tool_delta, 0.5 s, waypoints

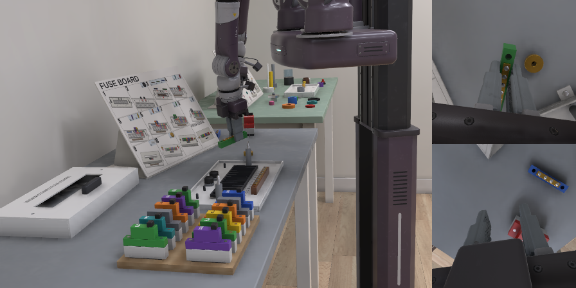R 41 299 1916, -11 97 -23, -53 14 84, 40. L 40 364 1674, 9 97 21, 56 13 -82, 13. Base. Camera 427, -1 22 97, 100 6 0

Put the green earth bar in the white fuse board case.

R510543505493482440500 L449540486493476436487 B500500500
